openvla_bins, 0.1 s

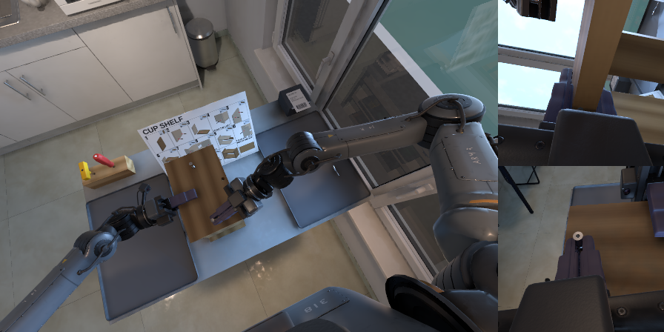R -85 140 576, -74 62 27, -56 -78 27, 6. L -164 87 630, 92 -38 13, 0 33 94, 20. Base. Camera 945, 0 -33 -94

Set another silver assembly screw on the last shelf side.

128 128 129 128 128 128 13 128 128 128 128 128 128 0 128 128 128
